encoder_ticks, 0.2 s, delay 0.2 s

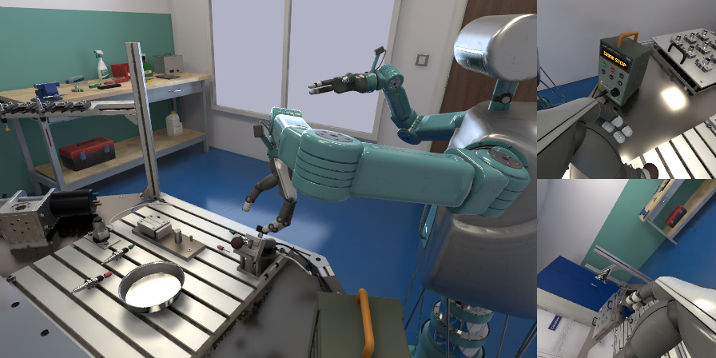R joints 66 39 -29 126 -122 60 -50, 504 -59 1269, 15 99 5, 94 -13 -32, 96, tips 15 -12 123, 21 106 124, 4 106 125. L joints 114 48 -104 102 -88 115 66, 463 367 1043, 42 54 -73, 89 -7 46, 50, tips 15 -14 124, 21 -79 125, 4 -80 125. Torso joints 290. Camera 121 869 1432, 48 -76 -44, -84 -54 2
2804,2486,1713,3481,660,2729,1474,96,15,-12,123,21,106,124,4,106,125,3343,2595,862,3214,1042,3359,2796,50,15,-14,124,21,-79,125,4,-80,125,290

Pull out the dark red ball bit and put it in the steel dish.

2805,2486,1712,3481,661,2730,1474,96,15,-12,123,21,106,124,4,106,125,3359,2504,737,3134,1040,3338,2705,50,15,-14,124,21,-79,125,4,-79,125,290
